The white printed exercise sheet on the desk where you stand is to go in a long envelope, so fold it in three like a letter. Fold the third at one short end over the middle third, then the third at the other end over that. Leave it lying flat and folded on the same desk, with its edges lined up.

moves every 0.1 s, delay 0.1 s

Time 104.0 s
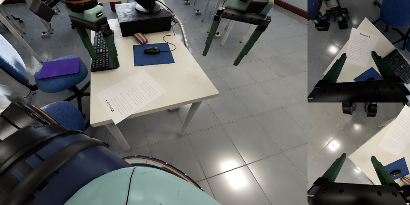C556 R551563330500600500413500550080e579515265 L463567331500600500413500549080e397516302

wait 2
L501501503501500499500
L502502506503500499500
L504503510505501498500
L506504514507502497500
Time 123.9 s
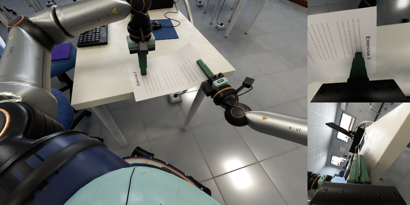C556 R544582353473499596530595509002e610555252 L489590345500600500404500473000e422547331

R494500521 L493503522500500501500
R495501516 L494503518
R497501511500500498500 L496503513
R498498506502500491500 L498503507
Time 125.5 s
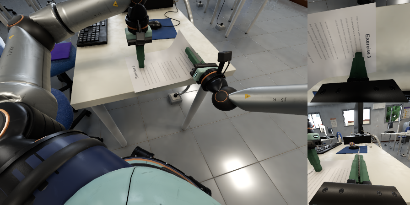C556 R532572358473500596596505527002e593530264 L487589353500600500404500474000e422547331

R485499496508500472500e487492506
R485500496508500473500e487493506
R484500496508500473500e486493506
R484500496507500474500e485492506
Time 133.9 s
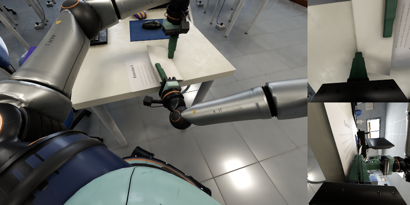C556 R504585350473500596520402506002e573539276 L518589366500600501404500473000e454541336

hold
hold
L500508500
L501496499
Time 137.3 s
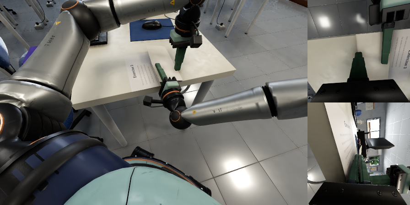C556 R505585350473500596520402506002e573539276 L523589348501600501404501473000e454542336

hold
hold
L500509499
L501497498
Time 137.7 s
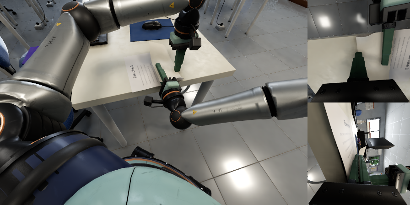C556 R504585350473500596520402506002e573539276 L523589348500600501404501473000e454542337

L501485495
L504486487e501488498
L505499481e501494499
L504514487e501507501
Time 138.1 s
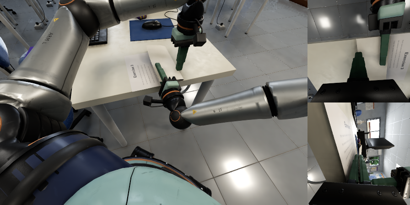C556 R504585350473500596520402506002e572539276 L524586342500600500404500473000e455538336

L502522495e500512502
L500516500
hold
hold
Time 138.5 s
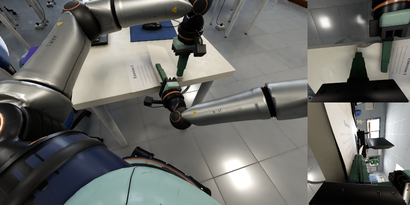C556 R505586350473500596520402506002e573540277 L525590341500600501404501473000e455541337

L500509500
L500497499
L501485496
L503486488
L505500483
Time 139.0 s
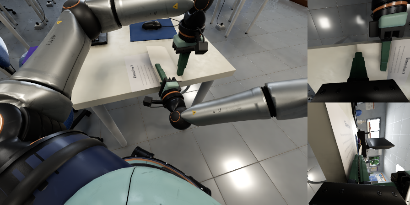C556 R504585350473500596520402506002e572539276 L525586340500600500404500473000e456539336

L504515488
L501521496
L500515500
hold
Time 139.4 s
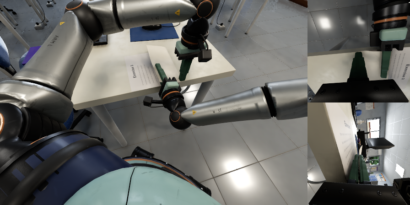C556 R504585350473500596520402506002e573540277 L526590336501600501404501473000e457541336

hold
hold
hold
L499502501
L499492501
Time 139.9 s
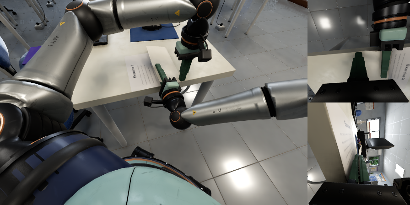C556 R504586350473500596520402506002e572540276 L526590335500600500404500473000e457541336

L500482501
L501478500
L500486500
hold
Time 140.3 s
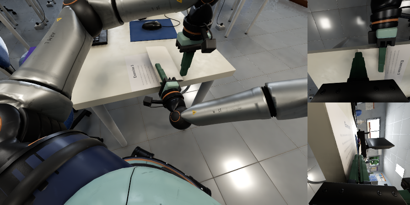C556 R504585350473500596520402506002e572539276 L526582335500600500404500473000e457538336

hold
hold
L498487501e499489498
L494475503e494476495
L480479508
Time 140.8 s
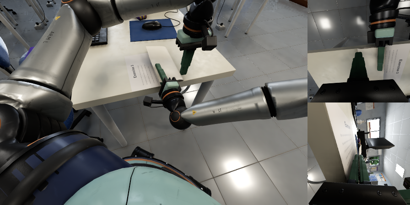C556 R504585350473500596520402506002e572539276 L525578336500600500404500473000e456532335

L465492513
L459499515
L459499515
L459500516
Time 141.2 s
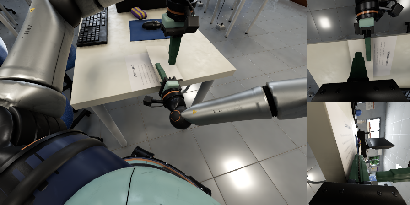C556 R504585350473500596520402506002e573539276 L511574341501600500404501473000e440533334

L458500516
L458500515
L460502514500500501500
L468513512
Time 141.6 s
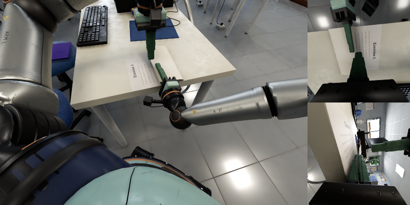C556 R504585350473500596520402506002e573539276 L492574348501600500404501473000e425536331

L479524508e480508493
L489531504
L497530501
L500519500
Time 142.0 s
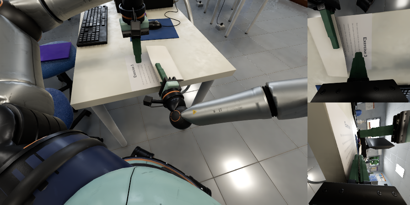C556 R504585350473500596520402506002e573539276 L484585351500600501404500473000e419541329

L500506500
hold
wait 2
L500501500
L500502500
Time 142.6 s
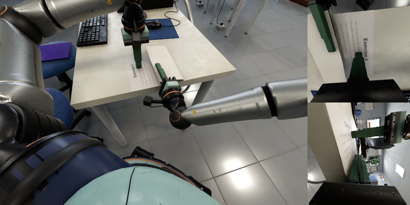C556 R504585350473500596520402506002e572539276 L484588351500600501404500473000e418541329

L500503500
L500503500
L500503500
hold
L500503500
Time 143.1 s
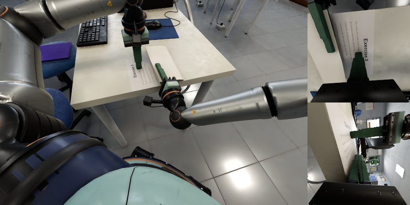C556 R504585350473500596520402506002e572539276 L484589351500600501404500473000e418542329

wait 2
R505499502500500502510e508503498
R510498503499500504512e515506496
R508498503498500506500
R504500501497500508512
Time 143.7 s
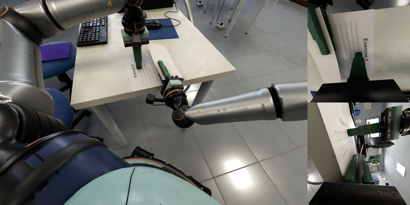C556 R507584351473500596525404507014e577541275 L484589351500600501404501473000e418542329

R503497501497500511500
R502499501496499512514 L500502500
R503495501496500515500
R503496500495500517518
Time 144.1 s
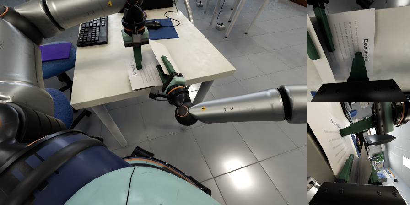C556 R508581351473501596543410512036e581542274 L484589351500600501404500473000e418542329

R504493501496500518500
R504493501496500518515
R505493502495500518500
R506493502495499518511
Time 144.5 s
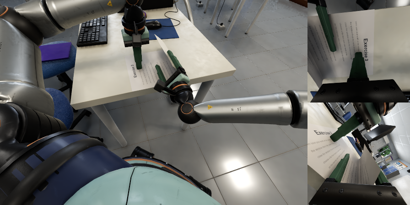C556 R510578351473500596565426518060e586547271 L484589351500600501404500473000e418542329

R508493502495500518500
R508493502495500517506
R507494503495500517500
R508495503496500517500
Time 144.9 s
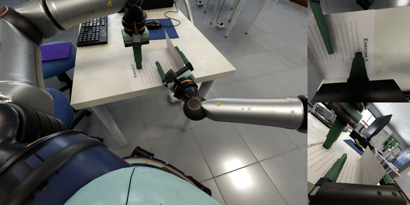C556 R514575352473500596582448523075e591551269 L484589351500600501404500473000e418542329

R508496502496500517500
R508497502496500516500
R507498502496500514500
R507498503496500513500
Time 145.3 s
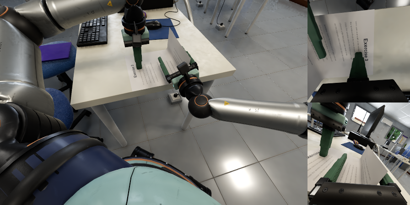C556 R517574353473500596592471526075e595556266 L484589351500600501404500473000e418542329

R505499502497500510500
R504499501498500507500
R502499500499500504500
hold
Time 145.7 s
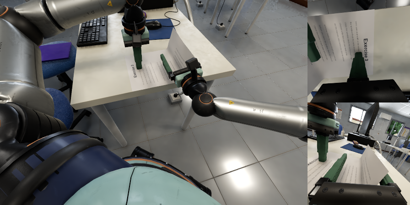C556 R519573354473500596595483526075e597558264 L484589351500600501404500473000e418542329

hold
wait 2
R497502500502500493485
R493503499504500487477
R491502498504500484500e491485508
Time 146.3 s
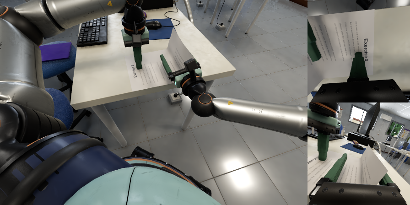C556 R517574353473500596593473526064e595556265 L484589351500600501404500473000e418542329

R490502497505500483480e491482508
R490504497505500483500e491487507
R490505497505500482489
R490505498505500482500
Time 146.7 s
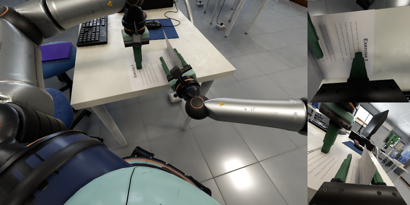C556 R513575352473500596582447523035e591550269 L484589351500600501404500473000e418542329

R490505498505500483491 L500503500
R491505497505500483500
R492506497504500483492 L500502500
R492506498504500482500
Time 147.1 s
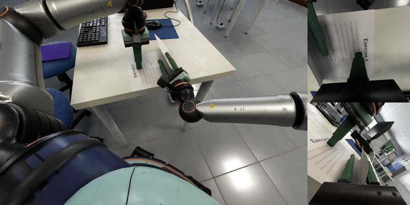C556 R509578351473500596565426518019e585546272 L484589351500600501404500473000e418542329

R492506498505500482491
R493506498505500483500
R494507499505501483500
R494507499505500484500
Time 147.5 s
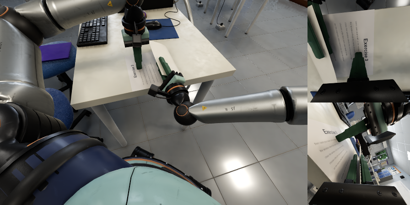C556 R506580350473500596543410512009e579542274 L484589351500600501404500473000e418542329

R495507498504500485500
R497506499504500486500
R497505500503500487500e493498502
R498504500503500489500e498502501
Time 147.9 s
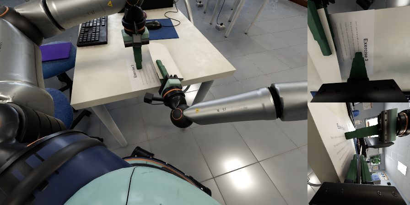C556 R504583350473500596522403506009e575540276 L484589351500600501404500473000e418542329

R499503500502500491500e498504501
R500502500501500495500
hold
hold
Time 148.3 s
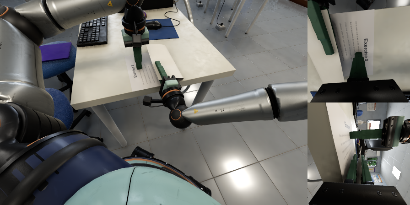C556 R504584350473500596513401504009e575541276 L484589351500600501404500473000e418542329

R500500500
R500501500
R500502500
R500503500
R500503500
R500502500
